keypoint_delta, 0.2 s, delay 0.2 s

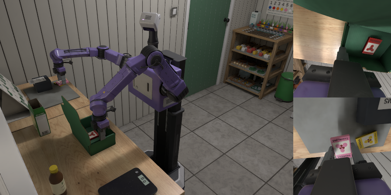R -629 821 1580, 0 100 0, -68 -1 73, 54. L -225 816 941, 0 100 0, -63 0 78, 0. Base. Camera 904, 0 52 85, 100 -1 0

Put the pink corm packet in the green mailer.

R498480496495499506506499495 L498511499499500504505500497 B500500500
